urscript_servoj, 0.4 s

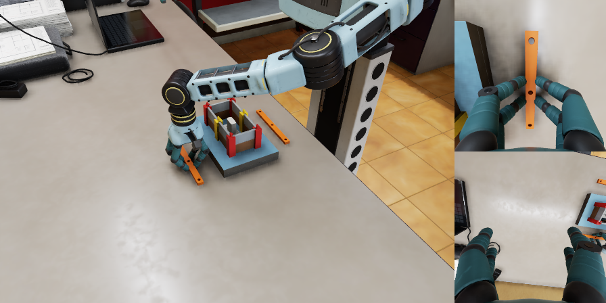R joints 102 82 -79 116 -78 109 126, 382 -360 313, 0 0 -100, 0 100 0, 112, tips 19 -66 131, 19 66 131, -19 66 131, -19 -66 131. L joints 71 6 -93 53 -102 75 39, 543 33 14, 0 0 -100, 98 -17 0, 11, tips 19 14 130, 19 -13 130, -19 -13 130, -19 14 130. Torso joints 674. Camera 869 690 680, -42 -62 -66, -82 58 -2
servoj([1.7731, 1.4370, -1.3857, 2.0289, -1.3699, 1.9014, 2.1995]) # right
rq_move(0) # right
set_thumb([0.019, -0.066, 0.131]) # right
set_index([0.019, 0.066, 0.131]) # right
set_middle([-0.019, 0.066, 0.131]) # right
set_ring([-0.019, -0.066, 0.131]) # right
servoj([1.2420, 0.1070, -1.6297, 0.9310, -1.7875, 1.3010, 0.6886]) # left
rq_move(230) # left
set_thumb([0.019, 0.014, 0.130]) # left
set_index([0.019, -0.013, 0.130]) # left
set_middle([-0.019, -0.013, 0.130]) # left
set_ring([-0.019, 0.014, 0.130]) # left
set_torso([0.674])

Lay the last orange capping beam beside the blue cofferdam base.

servoj([1.2560, 0.1180, -1.6251, 0.9571, -1.7833, 1.3160, 0.7005]) # left
rq_move(210) # left
set_thumb([0.019, 0.019, 0.130]) # left
set_index([0.019, -0.018, 0.130]) # left
set_middle([-0.019, -0.019, 0.130]) # left
set_ring([-0.019, 0.019, 0.130]) # left
